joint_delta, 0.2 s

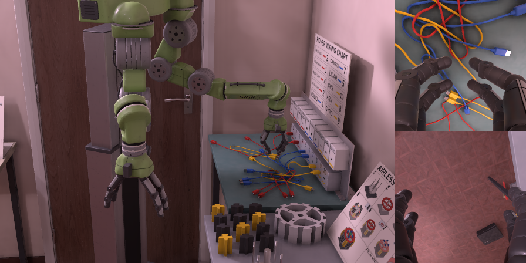R joints 63 4 77 36 106 163 39, 297 -618 265, 0 0 -100, 100 7 0, 126, tips 18 -74 147, 18 74 147, -18 74 147, -18 -74 147. L joints 5 -27 90 31 37 -116 52, 474 237 105, -1 4 -100, -95 -31 0, 22, tips 18 19 146, 18 -19 147, -18 -19 146, -18 19 147. Torso joints 817. Base. Camera 847 -1629 918, -33 87 -37, 93 36 1

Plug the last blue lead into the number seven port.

L487483520489497506600501t500500500i500500500m500500500r500499500 B500500500
